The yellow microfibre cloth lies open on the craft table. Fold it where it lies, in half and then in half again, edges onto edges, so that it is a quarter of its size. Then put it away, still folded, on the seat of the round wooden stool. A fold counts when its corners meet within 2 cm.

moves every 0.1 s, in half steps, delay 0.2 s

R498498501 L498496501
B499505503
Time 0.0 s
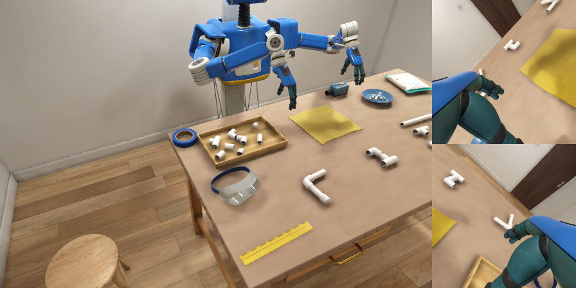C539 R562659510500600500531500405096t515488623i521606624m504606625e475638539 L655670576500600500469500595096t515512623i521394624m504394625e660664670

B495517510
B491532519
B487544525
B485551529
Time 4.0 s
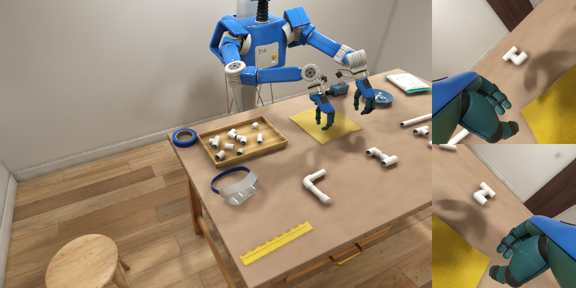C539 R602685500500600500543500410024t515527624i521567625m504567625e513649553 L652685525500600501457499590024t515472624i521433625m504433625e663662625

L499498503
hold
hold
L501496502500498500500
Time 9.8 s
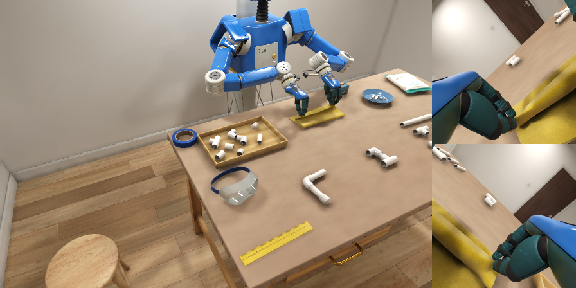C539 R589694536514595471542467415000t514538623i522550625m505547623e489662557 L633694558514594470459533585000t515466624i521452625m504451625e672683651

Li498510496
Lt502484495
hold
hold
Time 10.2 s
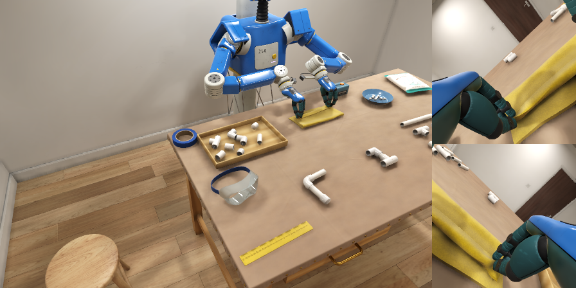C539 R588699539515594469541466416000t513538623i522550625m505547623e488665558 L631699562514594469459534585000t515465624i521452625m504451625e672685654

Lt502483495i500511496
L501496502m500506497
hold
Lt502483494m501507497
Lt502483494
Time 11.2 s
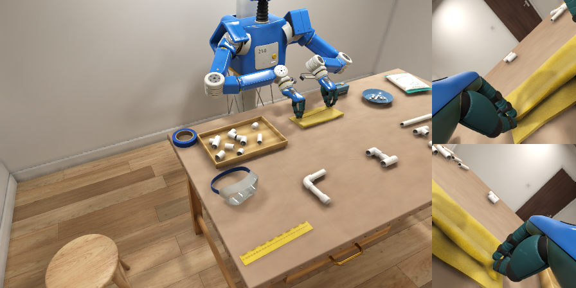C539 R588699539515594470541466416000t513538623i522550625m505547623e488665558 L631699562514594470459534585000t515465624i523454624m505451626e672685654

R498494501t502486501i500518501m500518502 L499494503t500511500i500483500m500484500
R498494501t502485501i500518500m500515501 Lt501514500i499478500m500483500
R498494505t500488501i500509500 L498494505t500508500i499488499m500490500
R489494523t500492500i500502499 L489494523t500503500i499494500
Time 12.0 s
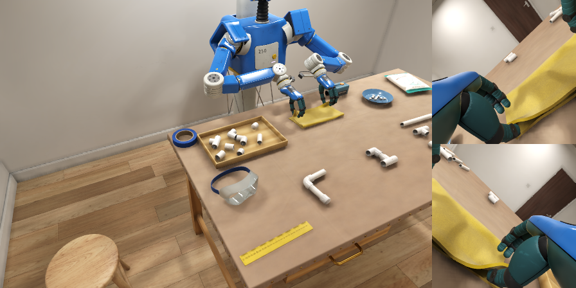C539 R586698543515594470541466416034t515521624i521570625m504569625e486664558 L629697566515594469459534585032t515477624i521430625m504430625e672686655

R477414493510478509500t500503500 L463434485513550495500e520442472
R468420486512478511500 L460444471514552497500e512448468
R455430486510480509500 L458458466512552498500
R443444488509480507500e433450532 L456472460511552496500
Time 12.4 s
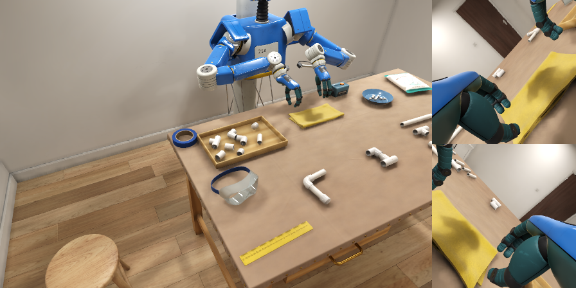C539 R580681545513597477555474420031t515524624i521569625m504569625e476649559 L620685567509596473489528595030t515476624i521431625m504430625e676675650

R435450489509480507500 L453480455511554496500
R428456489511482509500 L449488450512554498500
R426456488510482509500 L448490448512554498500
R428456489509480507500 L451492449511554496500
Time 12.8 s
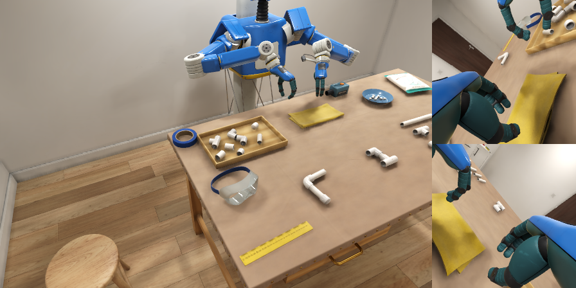C539 R568670543510598486567483428030t515524624i521569625m504569625e461638568 L611680558502598480527519595030t515476624i521431625m504430625e673668641

R433458489509480507500 L451494451511554496500
R440460491509482507500 L452500453511552496500
R448462491509484507500 L453508451511550496500
R459466491509486507500 L455520450509546497500
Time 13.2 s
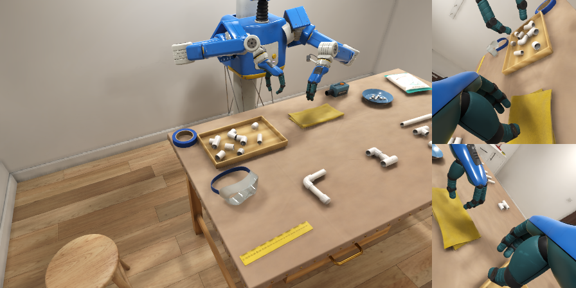C539 R554663541506600492576491436030t515524624i521569625m504569625e452630577 L601679549499599488558510581030t515476624i521431625m504430625e668664630

R469468490506488506500 L456528452509542497500
R478474491504490505500 L462530458508536497500
R485480494503492503500 L472524467506528498500
R494488500 L485514482502516499500
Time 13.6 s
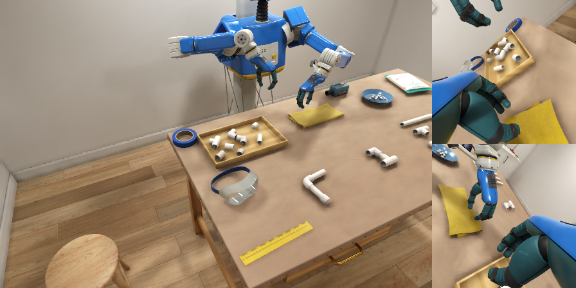C539 R544655538501600499583498445030t515524624i521569625m504569625e448626582 L590684537499600498584502555030t515476624i521431625m504430625e651661615

R499494503501498502500
hold
hold
hold
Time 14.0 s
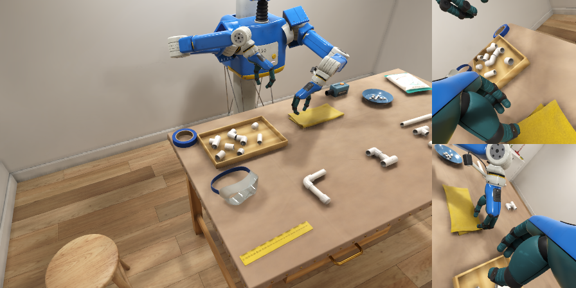C539 R542654537500600500585500447030t515524624i521569625m504569625e448626582 L587687534500600500589500546030t515476624i521431625m504430625e647660612

hold
L497498510500484500500t500498500m500501500
L495500517500466500500t501493499i500504499m500502499
L495502521500452500500t500498500i500501500m500501500
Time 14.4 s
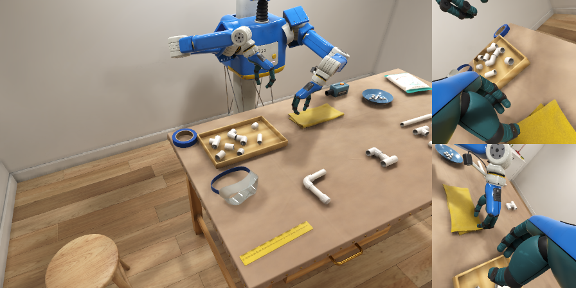C539 R542654537500600500585500447030t515524624i521569625m504569625e448626582 L587687534500600500587500550030t515475624i521431625m504430625e648661612

L495502523500444500500t500493498i500505499m500503499
L495502523500440500500t499500500i500499500m500500501
L493500523500442500500t500494499i500503500m500502500
L493502523500442500500t500501501i500499501m500500501
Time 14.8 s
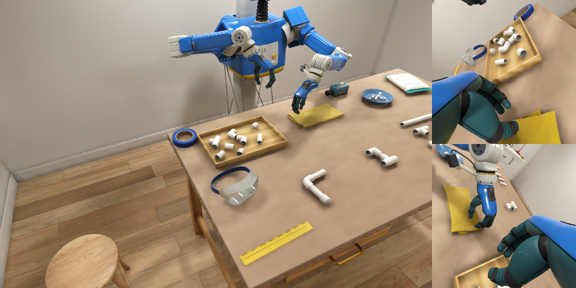C539 R542654538500600500585500447030t515524624i521569625m504569625e448626582 L586688538500600500566500575022t515470623i521434625m504433625e653662616

L494502525500440500500t501495499i500504499m500502499
L493502523500440500500t500505501i500499500m500500501
L493502523500442500500m500500501
L493502522500446500500i500497501m500499500
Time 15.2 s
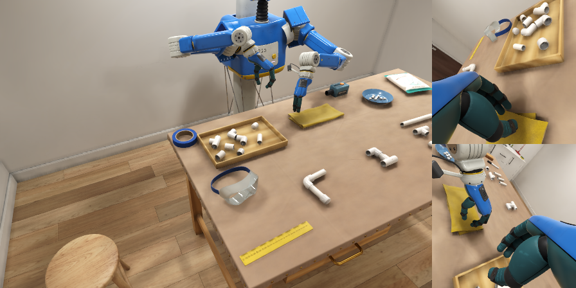C539 R542654537500600500585500447030t515524624i521569625m504569625e448626582 L585689542500600500529500596018t515468623i521436624m504434625e654663617

L495500521500450500500
L496500518500456500500
L495500517500464500500
L498500511500478500500
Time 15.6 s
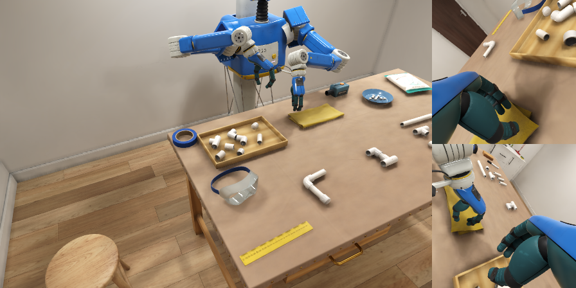C539 R542654537500600500585500447030t515524624i521569625m504569625e448626582 L584690546500600500491500600025t515473624i521433625m504433625e650665615

hold
hold
hold
hold
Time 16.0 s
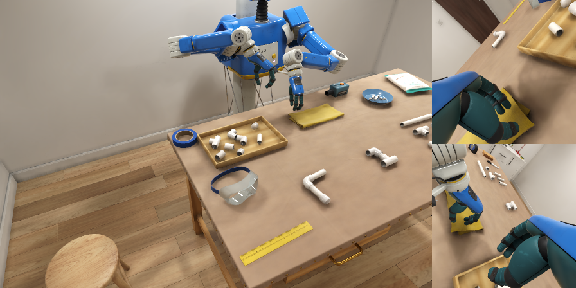C539 R542654537500600500585500447030t515524624i521569625m504569625e448626582 L583690548500600500477500597025t515473624i521433625m504433625e647665613

L501500502
L501522502
L499544504
L499548504
L501538504
L501522504
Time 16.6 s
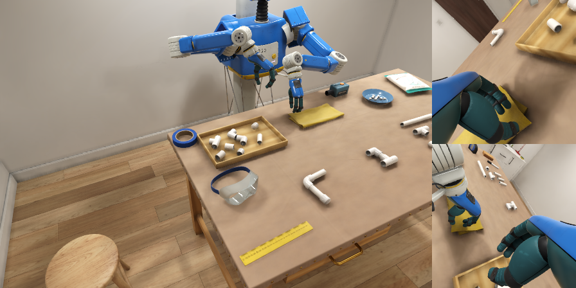C539 R542654537500600500585500447030t515524624i521569625m504569625e448626582 L583695548500600500477500597025t515473624i521433625m504433625e647668614

L501508502
L501502502
hold
hold
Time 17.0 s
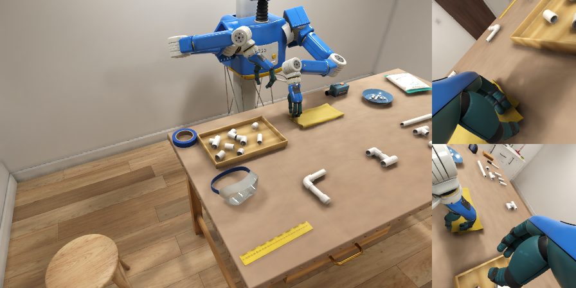C539 R542654537500600500585500447030t515524624i521569625m504569625e448626582 L583701548500600500477500597025t515473624i521433625m504433625e647671616

Lm500500501
Lt500495500i500504500m500504500
L502500499
Li500504500m500505500
L501502497t500497500i500505500m500505500
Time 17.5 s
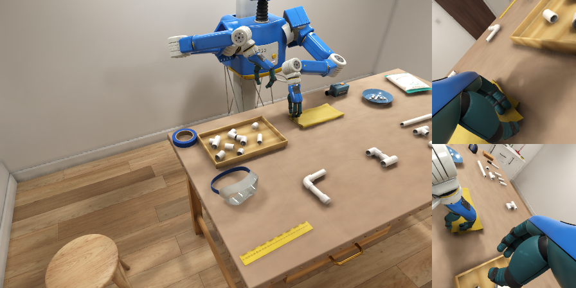C539 R542654538500600500585500447030t515524624i521569625m504569625e448626582 L583701548500600500477500597022t515471624i521434625m504434625e647671616

Lt500497500i500505500
L502502499t500497500i500505500m500505500
L502502499t500497500i500506500m500505500
L501502497t500497500i500506500m500505500
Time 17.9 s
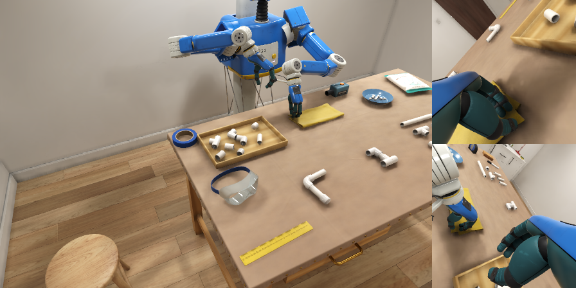C539 R542654538500600500585500447030t515524624i521569625m504569625e448626582 L583701547500600499477501597013t515467624i521439626m504439625e647671616

Lt500496500i500506500m500505500
L502502499i500507499m500505500
L502504499t500502500i500507499m500505500
Li500507499m500506500
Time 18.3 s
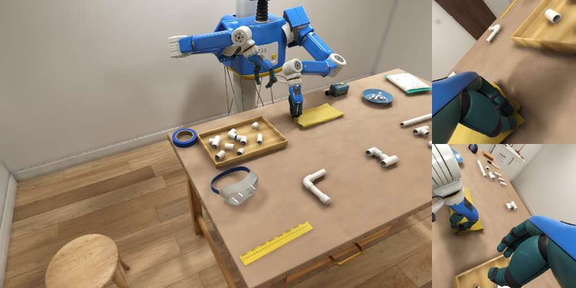C539 R542654538500600500585500447030t515524624i521569625m504569625e448626582 L583701546500600499477501597005t516463624i521444626m504444626e647671615

Li500506499m500506500
L499502504m500506499
Lt500495499m500502499
Lt501488497i499506498m500503498
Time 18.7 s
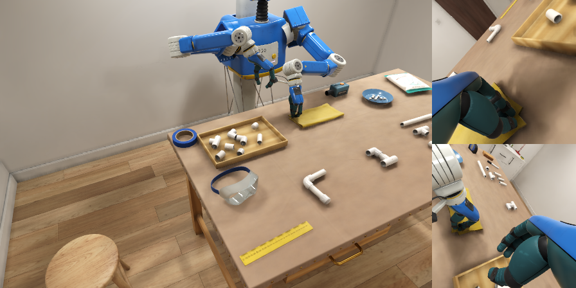C539 R542654538500600500585500447030t515524624i521569625m504569625e448626582 L584701545500600499477501597001t516466624i521451625m504449626e647671615

Lt501482495i499509496m500504497
Lt501484495i499509496m501505497
Lt501486495
Li498509496m500504499
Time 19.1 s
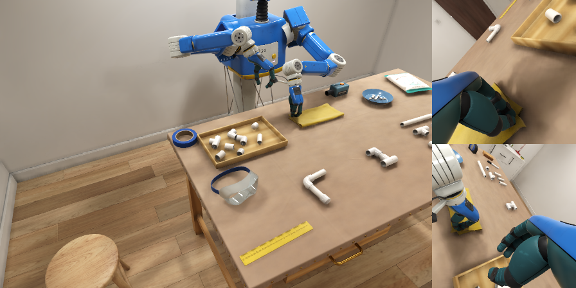C539 R542654538500600500585500447030t515524624i521569625m504569625e448626582 L583702546500600500477500597000t514459623i522453624m504452624e647671615

L499492504500506500500t503489496i498508496m500501500
L500470506501522502500t502497498i499500499m499494501
L500456506501540502500t501509501i500488501m500485502
L498464507500556500500t501514502i501480502m500482502
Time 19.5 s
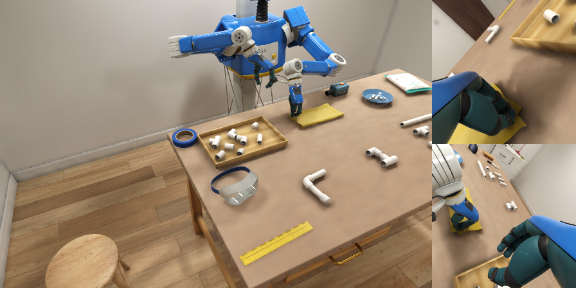C539 R542654537500600500585500447030t515524624i521569625m504569625e448626582 L583701546500600500481500598000t514459623i522453625m504453624e647671615

L499480509500566500500i500484501m500485501
L501488508500568500500i499490500
L501488508501568502500
L499488509499570503500
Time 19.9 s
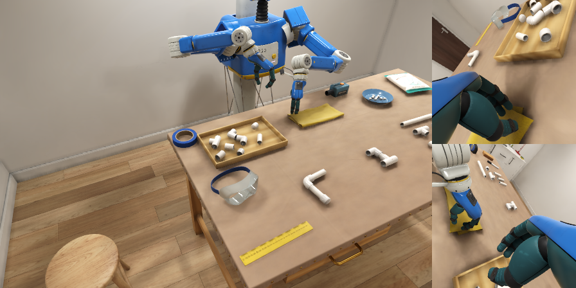C539 R542654538500600500585500447030t515524624i521569625m504569625e448626582 L583695547500600501522499598021t515471625i522435626m504435625e653667618

L500490511499570503500
L498490511500570500500
L500490511500568500500
L497490510498568501500
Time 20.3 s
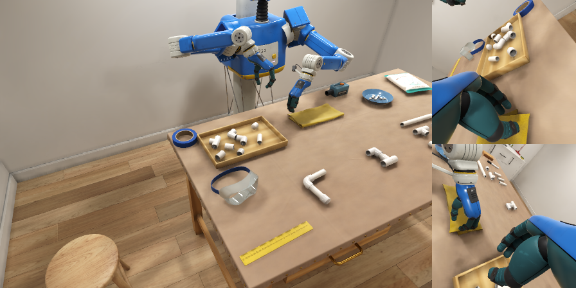C539 R542654538500600500585500447030t515524624i521569625m504569625e448626582 L583693549500600501567500575025t515473625i521433625m504433625e657666621

L497490510498564501500
L497492510500558500500
L501494508500544500500
L500494506500524500500
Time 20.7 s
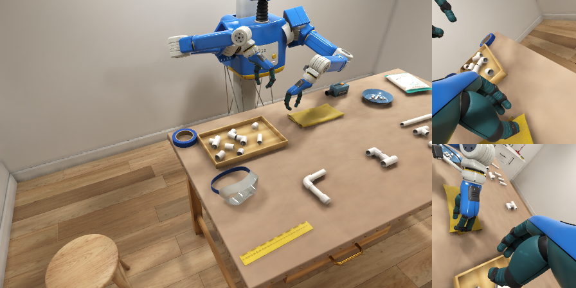C539 R542654537500600500585500447030t515524624i521569625m504569625e448626582 L582692550500600500593500536025t515473625i521433625m504433625e655665619

L501496504
hold
hold
hold
hold
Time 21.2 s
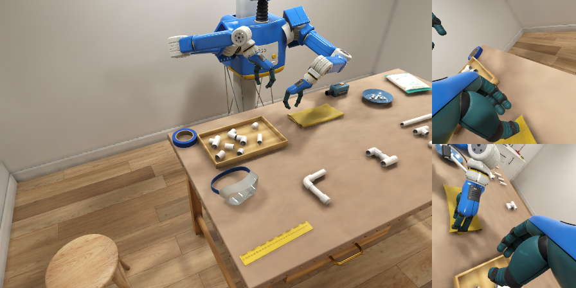C539 R542654537500600500585500447030t515524624i521569625m504569625e448626582 L582691551500600500598500521025t515473625i521433625m504433625e653664617

L501498504
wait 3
L503508501t500501500i500499500
L504532501501502496500
L504550501502504493500
L501546502
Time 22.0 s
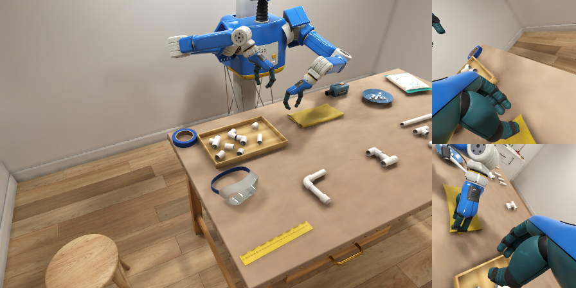C539 R542654537500600500585500447030t515524624i521569625m504569625e448626582 L582693551500600500598500521025t515473625i521433625m504433625e653664617

L501536504
L501520504
hold
hold
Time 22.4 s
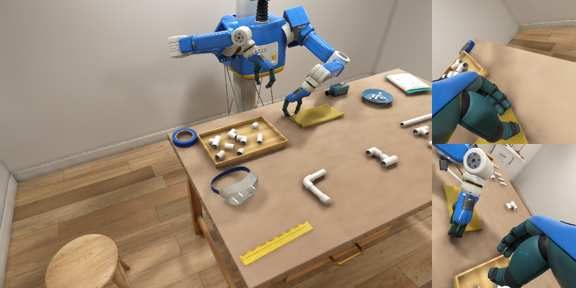C539 R542654537500600500585500447030t515524624i521569625m504569625e448626582 L583702551503600501598497519026t515473625i521433625m504433625e652668617

L503504501t500500499
hold
Li501500500
Lt500496500i500505500m500505500
L501504504
L501504504i500505500m500505500
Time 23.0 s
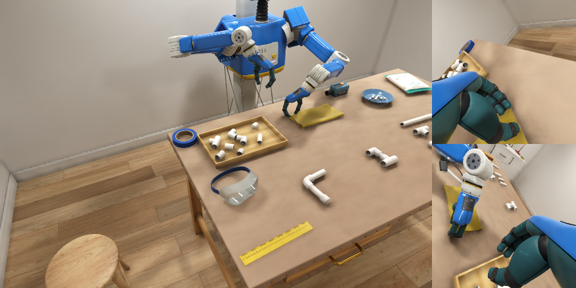C539 R542654538500600500585500447030t515524624i521569625m504569625e448626582 L583702551503600501598497519025t515474624i521433625m504434625e652669618

Lt500495500i500506500m500505500
Li500506500m500505500
Lt500494500i500507500m500505500
Lt500494500i500508499m500506500
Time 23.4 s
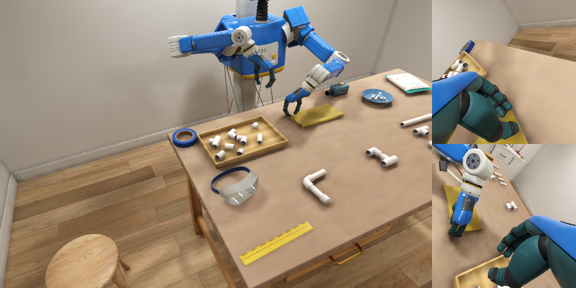C539 R542654538500600500585500447030t515524624i521569625m504569625e448626582 L582702551503600501598497519019t515472625i521437626m504439625e652669618

Lt500493500i500505499m500506500
Lt501492499i500502499m500506499
L503504501t501498499m500506499
Lm500506500
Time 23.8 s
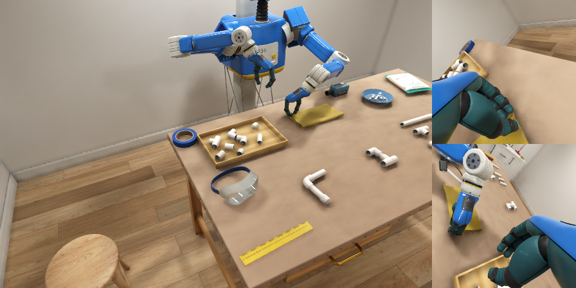C539 R542654538500600500585500447030t515524624i521569625m504569625e448626582 L583702551503600501598497520008t515468625i521443625m504446626e652669618

Lm500505500
L501502502t500495499i500501500m500500499
Lt501488497i500505498m500501498
Lt501482495i499508497m501503497
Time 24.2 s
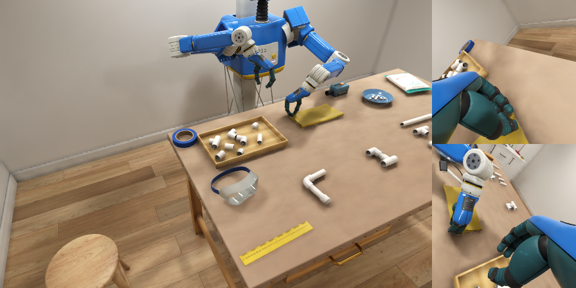C539 R542654538500600500585500447030t515524624i521569625m504569625e448626582 L583702551503600501598497519007t515469625i521443625m504451626e652668617

L501504502t502482494i499509496
Li499506498
hold
hold
L504480494499494503500m500505497
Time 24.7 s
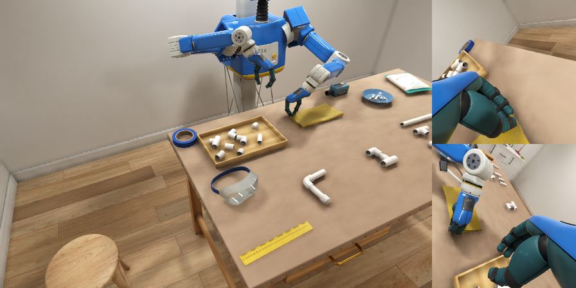C539 R542653538500600500585500447030t515524624i521569625m504569625e448626582 L583702551503600501598497519001t515464624i520447624m505449625e652669618

L512460485498486505500i500506498
L519452474498476505500
L523456469499470504500
L525466464499468503500
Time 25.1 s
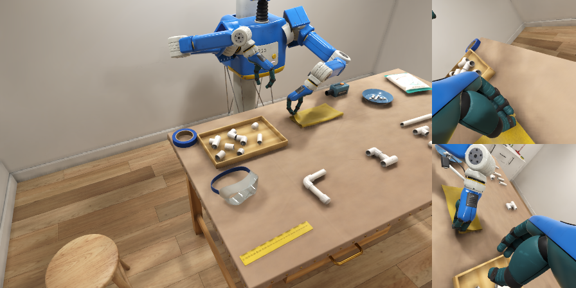C539 R542654537500600500585500447030t515524624i521569625m504569625e448626582 L584698549501600500597499526000t515463624i520447624m504449625e652667618

L524476464500470500500m500505498
L515486476500482500500
hold
Lt502486495
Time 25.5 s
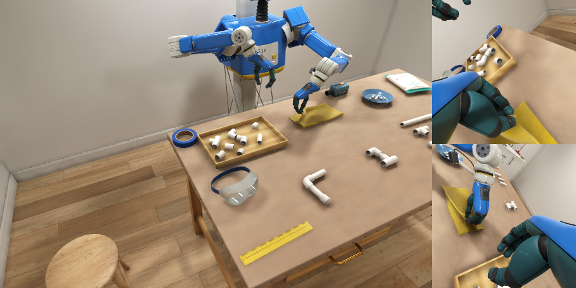C539 R542654537500600500585500447030t515524624i521569625m504569625e448626582 L589692541500600501589500546000t515463624i520448624m504449625e654664617

hold
hold
L517484500499494498500
L532470495499488498500
L540462493500484500500
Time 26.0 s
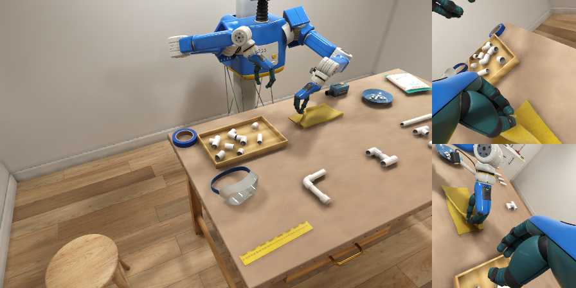C539 R542654537500600500585500447030t515524624i521569625m504569625e448626582 L589691540500600500588500547000t515463624i520448624m504449625e653663617

L542464492500484500500
L544466491500482500500
L542470492500484500500
L536474494498486501500
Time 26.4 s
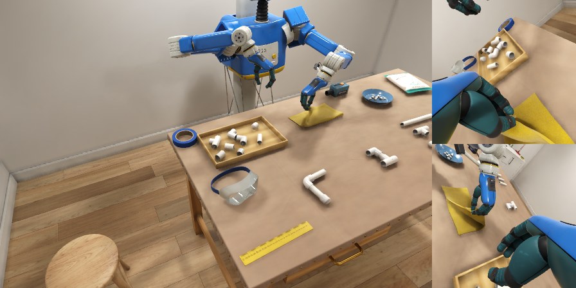C539 R542654537500600500585500447030t515524624i521569625m504569625e448626582 L598684538500600500582500557000t515463624i520448624m504449625e658659618

L526480495498490501500
L515488499500494500500
L506494500
hold
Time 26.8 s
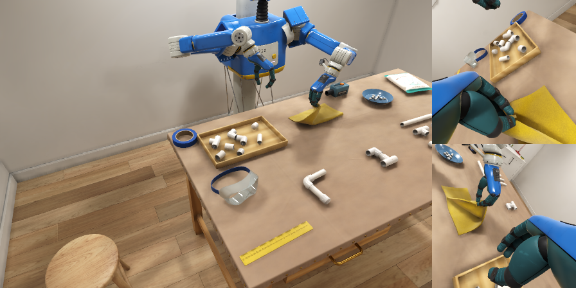C539 R542654538500600500585500447030t515524624i521569625m504569625e448626582 L604680537500600500577500564000t515463623i520448624m504449625e659657620

hold
hold
hold
L484514501500506500500
L468532499500512500500
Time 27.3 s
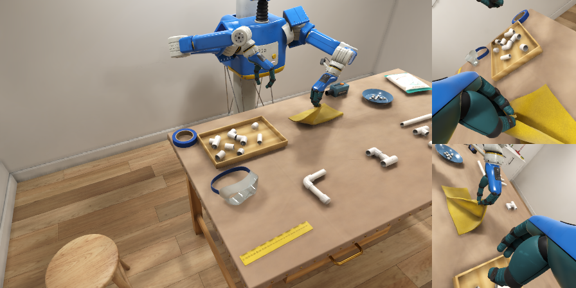C539 R542654537500600500585500447030t515524624i521569625m504569625e448626582 L605680536500600500576500565000t514463623i520448624m504449625e660657620

L458544500500516500500
L456542507500516500500
L455540518498518501500
L456538526498518501500
